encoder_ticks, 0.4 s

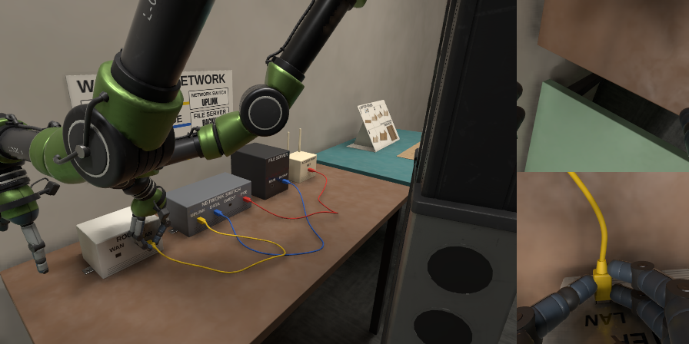R joints -31 25 50 -27 -100 -43, 520 -10 59, 6 4 -100, 23 97 6, 8, tips 0 -13 143, 12 12 146, -12 12 146. L joints 0 27 64 0 -111 0, 639 223 150, 34 0 -94, -94 0 -34, 126, tips 0 75 145, 12 -74 147, -12 -74 147. Torso joints 790. Base. Camera -40 490 514, 41 -84 -35, -90 -44 0
1692,2338,2614,1736,910,1555,8,0,-13,143,12,12,146,-12,12,146,2050,2356,2777,2048,783,2046,126,0,75,145,12,-74,147,-12,-74,147,790,0,0,2048

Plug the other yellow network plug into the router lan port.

1701,2360,2579,1731,928,1557,0,0,11,131,12,-10,135,-12,-9,136,2050,2360,2771,2048,786,2046,126,0,75,145,12,-74,147,-12,-74,147,790,0,0,2048
